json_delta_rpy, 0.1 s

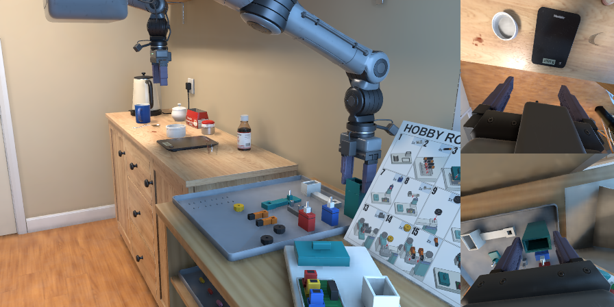R 569 -408 96, 0 0 -100, 2 -100 0, 63. L 319 473 283, 0 0 -100, 0 -100 0, 94. Base. Camera -132 -1178 441, 40 88 -26, 91 -42 0

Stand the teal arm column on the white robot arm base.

{"right": {"position": {"x": -0.4, "y": 0.0, "z": -0.7}}}
